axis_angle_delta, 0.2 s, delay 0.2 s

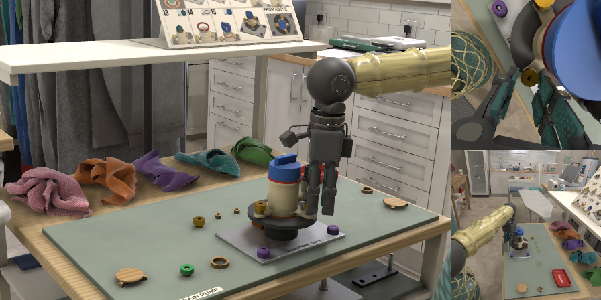R 540 -251 107, 0 0 -100, 60 -80 0, 32. Camera -42 660 533, 64 -71 -30, -73 -68 3

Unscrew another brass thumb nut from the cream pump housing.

position: -0.3 1.4 0.0; rotation: -0.01 0.00 -1.00 48.4
